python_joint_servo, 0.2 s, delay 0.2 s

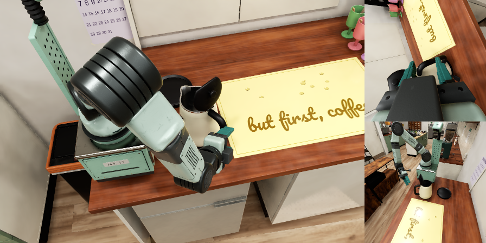R joints 64 42 18 135 71 49 -91, 335 -126 1100, 52 67 -52, -17 -52 -84, 52. Camera 210 -571 1819, 0 60 -80, 99 -13 -9
arm.servo_j([1.117, 0.726, 0.308, 2.355, 1.238, 0.850, -1.588])
arm.gripper.move(0.052)

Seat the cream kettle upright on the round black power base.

arm.servo_j([1.213, 1.078, 0.295, 2.363, 1.282, 0.926, -1.834])
